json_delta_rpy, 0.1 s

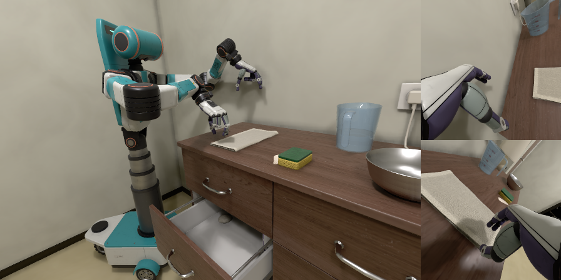R 472 -218 872, 2 -1 -100, 79 -61 2, 43, tips 15 19 122, 24 76 123, 6 77 123, -9 32 78, -18 32 70. L 624 32 1025, 0 0 -100, -100 0 0, 93, tips 15 10 122, 23 -103 119, 6 -105 123, -9 -31 78, -18 -32 70. Camera 514 -1040 1097, -10 95 -30, 99 8 -8

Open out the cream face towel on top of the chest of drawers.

{"right": {"position": {"x": -0.1, "y": 1.0, "z": -10.9}, "rotation": {"roll": 0.0, "pitch": -0.5, "yaw": 0.0}, "grip": 0.47}}
